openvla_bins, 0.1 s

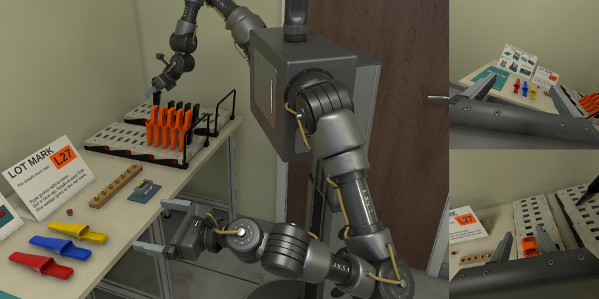R -302 -238 1638, -67 45 59, 39 -46 80, 49. L -150 157 834, -92 -8 37, 34 -60 72, 110. Base. Camera 871, -4 -87 -49

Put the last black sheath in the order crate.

128 128 128 128 128 128 114 128 128 128 128 128 128 255 134 128 127
